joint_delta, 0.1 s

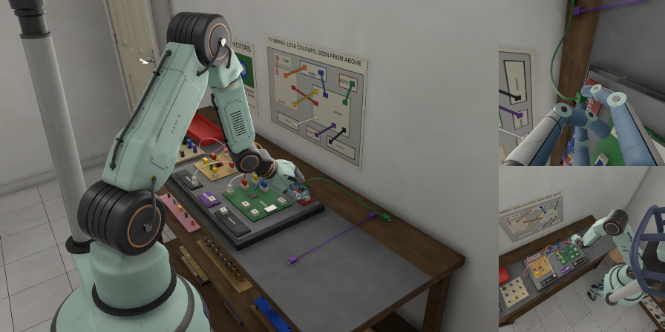R joints -24 37 125 -142 35 2, 536 153 80, 72 -4 -69, -65 32 -69, 21, tips 0 28 102, 14 0 146, -13 6 147. Torso joints 320. Base. Camera -115 -676 758, 43 76 -49, 84 -53 -8

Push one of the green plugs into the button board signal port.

R498510491503500499485t500500500i487499494m511498495 B500500500
